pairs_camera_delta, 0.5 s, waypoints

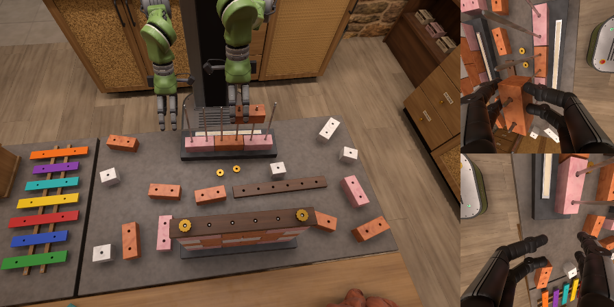R -205 -135 831, -5 74 68, 11 68 -73, 49, tips 19 9 136, 18 73 147, -18 74 146, -18 9 133. L 24 -142 728, 4 72 70, -2 -70 72, 34, tips 18 -13 132, 18 -64 147, -18 -62 147, -18 -10 132. Base. Camera 782, 2 -48 -88

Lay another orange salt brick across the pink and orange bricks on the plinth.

R: position x=+0 y=+0 z=+0 rotation rx=+0.0 ry=-0.1 rz=+0.0 grip=-1 thumb thumb_x=+0 thumb_y=-1 thumb_z=+1 index index_x=+0 index_y=+0 index_z=+0 middle middle_x=+0 middle_y=+0 middle_z=+0 ring ring_x=+0 ring_y=+0 ring_z=+0 | L: position x=-2 y=+48 z=+89 rotation rx=-0.3 ry=+0.1 rz=-0.1 grip=-15 thumb thumb_x=-1 thumb_y=-11 thumb_z=-10 index index_x=+0 index_y=+16 index_z=+3 middle middle_x=+0 middle_y=+14 middle_z=+2 ring ring_x=+0 ring_y=-7 ring_z=-5 | base forward=+0 left=+0 turn_left=+0.0
